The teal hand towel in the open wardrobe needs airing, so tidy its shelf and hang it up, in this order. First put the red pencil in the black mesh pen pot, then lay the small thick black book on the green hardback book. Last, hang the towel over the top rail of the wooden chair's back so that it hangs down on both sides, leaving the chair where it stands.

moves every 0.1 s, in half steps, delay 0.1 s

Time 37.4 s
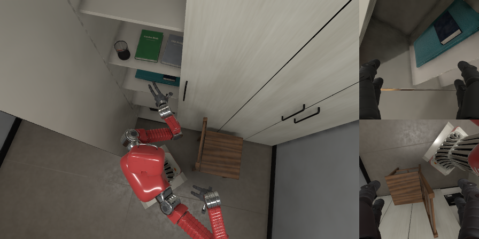C574 R550808219501600504405500532126t518426647i518574647m482574647r482426647e563791148 L477812390477550583563573473126t518574647i518426647m482426647r482574647e505859324

L523566551503488463500
L523564556503490463500e474538492
L524564564500492463500e472534506
L522560569500494463500e476524510
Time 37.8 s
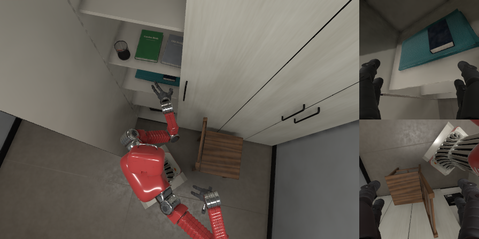C574 R550808219501600504405500532126t518426647i518574647m482574647r482426647e563791148 L482827401483554582582554482126t518574647i518426647m482426647r482574647e499869321

L522556575497498463500e483514514
L522556580496500462500e473518536
L517548585497500463500e475512543
L515546590494502463500e486500537
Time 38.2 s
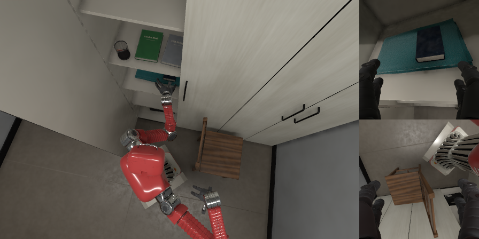C574 R550808219501600504405500532126t518426647i518574647m482574647r482426647e563791148 L487840418496559580594529483126t518574647i518426647m482426647r482574647e494873326

L515538588494504466500e496488535
L513532581494504469500
L509524562496504476500
L504512541499502484500
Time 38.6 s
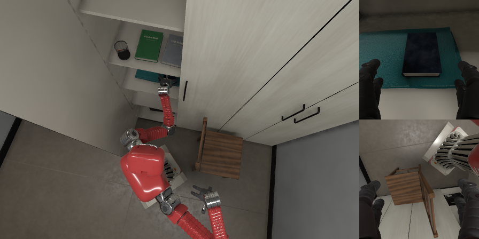C574 R550808219501600504405500532126t518426647i518574647m482574647r482426647e563791148 L491849436512562577598505481126t518574647i518426647m482426647r482574647e492872334

L502504521500502492500
hold
hold
hold
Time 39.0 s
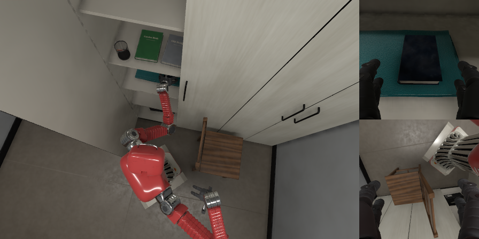C574 R550808219501600504405500532126t518426647i518574647m482574647r482426647e563791148 L492851440516562577598500480126t518574647i518426647m482426647r482574647e492870337

L500496500
L500498503
L503510514496500501500
L506524528489498503500
L510534541483498503500
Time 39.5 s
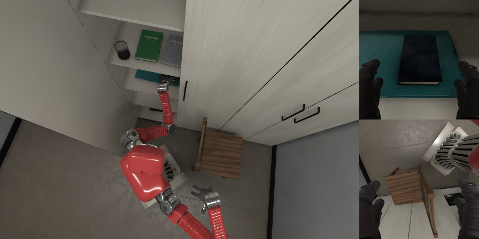C574 R550808219501600504405500532126t518426647i518574647m482574647r482426647e563791148 L492852441516563576598500480126t518574647i518426647m482426647r482574647e492870337

L512542545483500503500
L509540540489500503500
L507536532
L504528527499500499500
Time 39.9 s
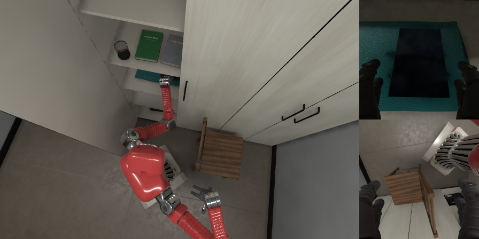C574 R550808219501600504405500532126t518426647i518574647m482574647r482426647e563791148 L495861450513572568598500480126t518574647i518426647m482426647r482574647e491867344

L502524521
L501512513
L500502503
hold
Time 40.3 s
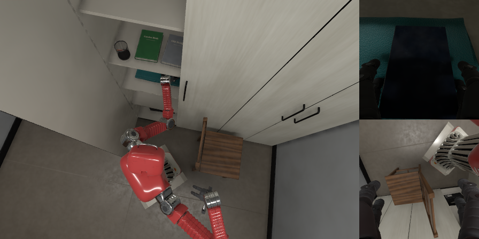C574 R550808219501600504405500532126t518426647i518574647m482574647r482426647e563791148 L496866455514572568598500481126t518574647i518426647m482426647r482575647e489867346

Lt500499500i500502500
Lt500495500i500506500
Lt500492500i500508500
Lt500490500i500510500
Lt500491500i500510500
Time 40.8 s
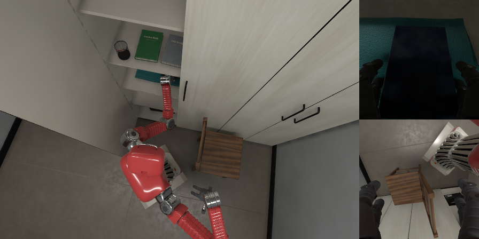C574 R550808219501600504405500532126t518426647i518574647m482574647r482426647e563791148 L496866455514572568598500480121t518568647i518432647m482425647r482575647e489867346

Lt500493500i500510500
Lt500495500i500503500
Lt500499500i500499500m500502500r500498500
Lt500494502i500519501m500522505r500478505
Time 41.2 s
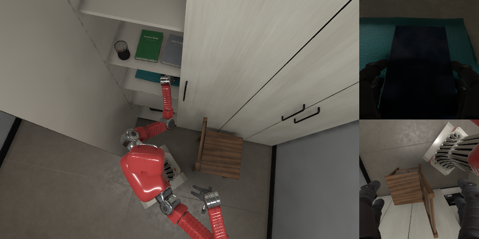C574 R550808219501600504405500532126t518426647i518574647m482574647r482426647e563791148 L496866455514572568598500480104t518559647i518440647m482426647r482574647e489867346

Lt500479502i500541498m500543505r500457505
Lt500467500i500555492m500557500r500443500
Lt500467498i500554490m500550497r500449497
Lt500466498i500554490m500548496r500452497
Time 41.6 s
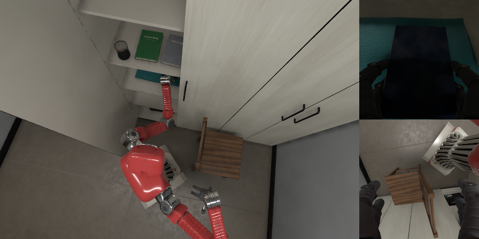C574 R550808219501600504405500532126t518426647i518574647m482574647r482426647e563791148 L495866455514572568598500481099t518558648i518443647m482442650r482559649e489867346

Lt500465497i500555489m500548495r500451495
Lt500464496i500556488m500549494
Lt500463496m500550494r500450494
Li500557487m500550493r500450493
L499496499
L496478490501500501500t500462496i500558487m500551493r500449493
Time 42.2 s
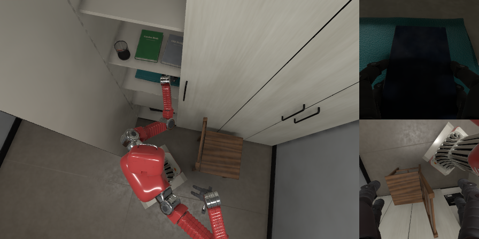C574 R550808219501600504405500532126t518426647i518574647m482574647r482426647e563791148 L496866455514572568598500481099t518558647i518443647m482442649r482558648e489867346

L490458479501498501500
L476442459510494501500
L460440441517488503500e503522463
L444466428521484504500e491548441
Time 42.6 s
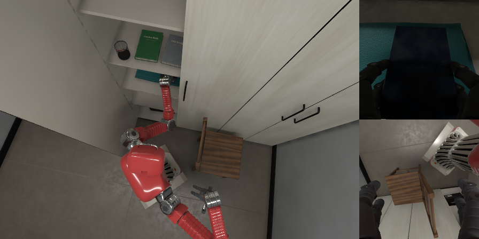C574 R550808220501600504405500532126t518426647i518574647m482574647r482426647e563791148 L492858449511569571599502484099t518558647i518443647m482443649r482558648e491867344

L436490423525480506500
L436492417523478508500e477560415
L442474414518478510500e463552441
L451454415513482510500e459542473
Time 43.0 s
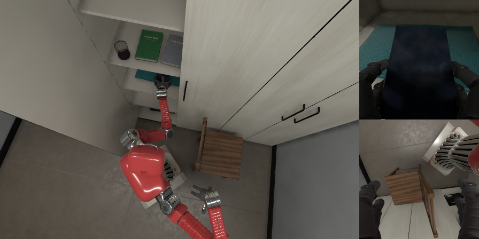C574 R551808219501600504405500532126t518426647i518574647m482574647r482426647e563791148 L479855432496557582600508499099t518558647i518443647m482443649r482558648e488878329

L463440418506484511500e475520500
L471428421500486511500e504492510
L476420422497486509500e534470511
L480414424497488509500e555450510
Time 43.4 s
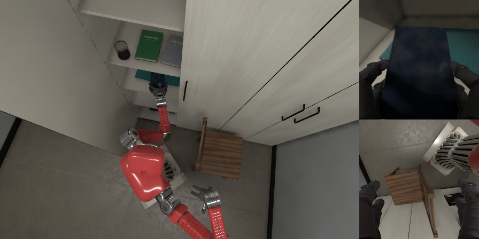C574 R550808219501600504405500532126t518426647i518574647m482574647r482426647e563791148 L471842415483553583598516510099t518558647i518443647m482443649r482558648e483883326

L484414428494488509500
L487412431493490510500
L485410432493490510500
L485406432492490509500e569408504
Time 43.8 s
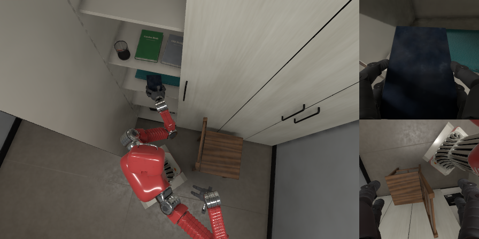C574 R550808219501600504405500532126t518426647i518574647m482574647r482426647e563791148 L467825399473556579596523517099t518558647i518443647m482443649r482558648e495871329

L488406435492492509500e568400494
L488402435492492509500
L486400441493492507500
L484396448493496507500
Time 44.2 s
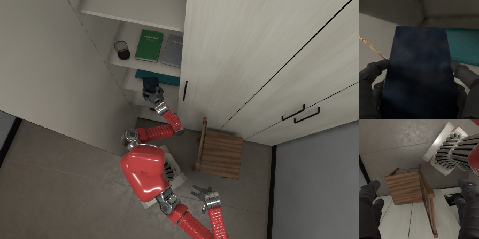C574 R550808219501600504405500532126t518426647i518574647m482574647r482426647e563791148 L464806385466559573593529521099t518558647i518443647m482443649r482558648e508851330

L484394453494498506500
L481392468497502503500
L477390486500506500500
L476398519504514496500e499388527
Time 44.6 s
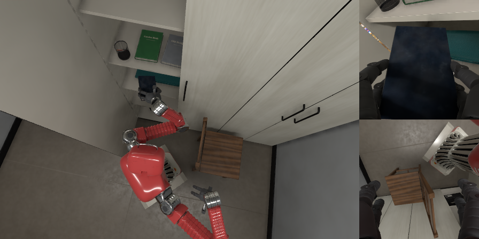C574 R551808219501600504405500532126t518426647i518574647m482574647r482426647e563791148 L461784377465561571593532519099t518558647i518443647m482443649r482558648e515826332

L476412550507522490500
L478428576507524487500
L482442589508524486500e480422523
L491452598507522484500e479432518
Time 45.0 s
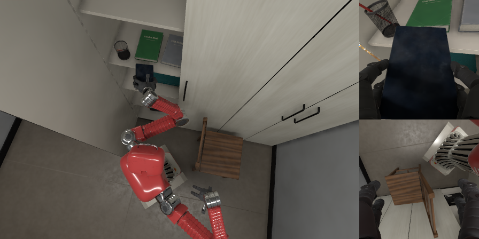C574 R550808219501600504405500532126t518426647i518574647m482574647r482426647e563791148 L457767390480561577597524505099t518558647i518443647m482443649r482558648e513802339

L499462600503518486500e480434506
L503468605500516486500e476440513
L510476603499512487500e472456526
L513482609494508489500e469452523
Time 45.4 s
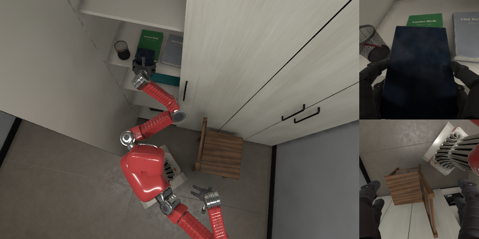C574 R550808219501600504405500532126t518426647i518574647m482574647r482426647e563791148 L458760412497562578599514492099t518558647i518443647m482443649r482558648e508787342

L518490610491506489500e465456527
L516496609491506489500
L509504607491506489500
L499518598490506490500
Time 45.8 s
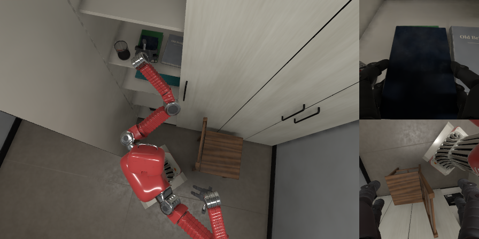C574 R551808219501600504405500532126t518426647i518574647m482574647r482426647e563791148 L461759435506568573599505487099t518558647i518443647m482443649r482558648e499778349

L491526581493504493500
L488526558496502496500
L487522535499502499500
L492512514
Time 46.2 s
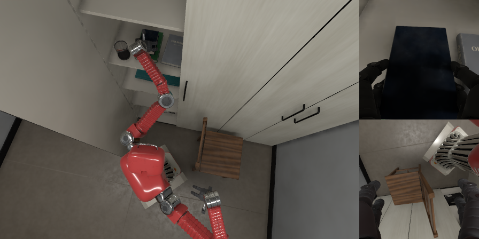C574 R550808220501600504405500532126t518426647i518574647m482574647r482426647e563791148 L460766451511572568599500484099t518558647i518443647m482443649r482558648e490776360

hold
hold
L500494497
hold
L499500499
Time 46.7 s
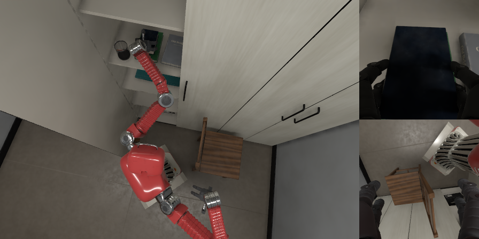C574 R550808219501600504405500532126t518426647i518574647m482574647r482426647e563791148 L459767452511572568599500484099t518558647i518443647m482443649r482558648e489777361

L499504499
L499506499
L499506499
L497494497
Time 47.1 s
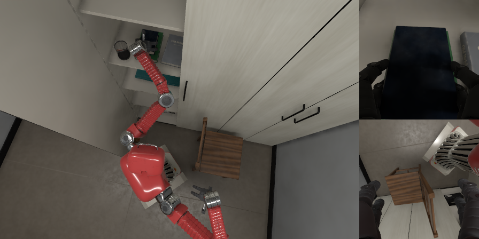C574 R550808219501600504405500532126t518426647i518574647m482574647r482426647e563791148 L459768453511572569599500484099t518558647i518443647m482443649r482558648e490778361

hold
L499494499
hold
hold
hold
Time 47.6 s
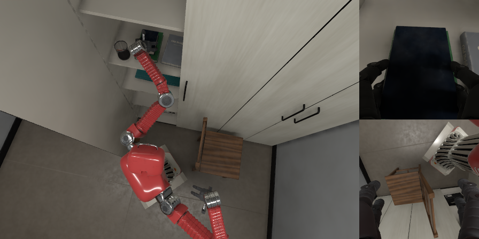C574 R550808219501600504405500532126t518426647i518574647m482574647r482426647e563791148 L460768453511572568599500484099t518558647i518443647m482443649r482558648e490778361

L497496497t501467498i500550491m500544496r500456496
Lt500486501i500522500m500519501r500481501
Lt499500500i500500501m500500501r500500501
L500496497t500501500i500499500m500499500r500500501
Lr500500501
Lt500501500i500501500m500501500r500499500
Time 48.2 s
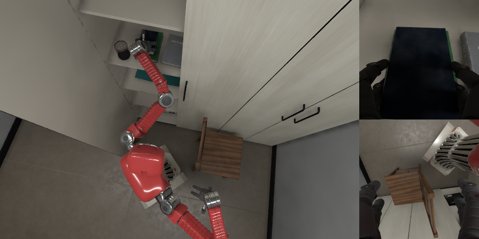C574 R550808219501600504405500532126t518426647i518574647m482574647r482426647e563791148 L459768453511572568599500484103t517560647i518441647m482440649r482561648e490778361

Lt500502500i500499500m500499501r500501500
Lt500506500i500495501m500494501r500506500
Lt500510500i500490500m500488499r500513499
Lt501510500i500489500m500487498r500514498
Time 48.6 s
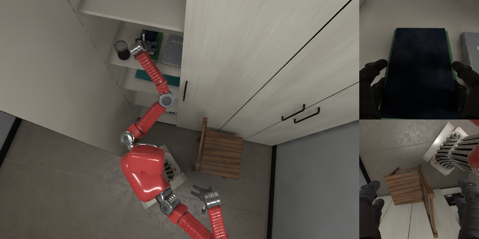C574 R550808219501600504405500532126t518426647i518574647m482574647r482426647e563791148 L460768452511572569599500484113t518565647i518436647m482434649r482565648e490778361

Lt501507500i500492499m500490497r500507498
Lm500497499r500501500
Lt500501500m500502500
L497498500i500499500r500499500
